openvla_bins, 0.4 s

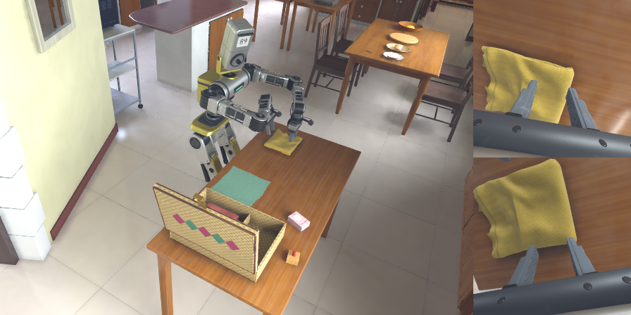R 208 -164 2216, 19 81 55, -49 56 -66, 46. L 334 -119 2166, -6 74 67, -49 56 -66, 46. Base. Camera 1287, 8 -80 -60

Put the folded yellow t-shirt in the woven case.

119 164 136 135 131 125 107 115 166 139 136 129 127 107 128 128 128
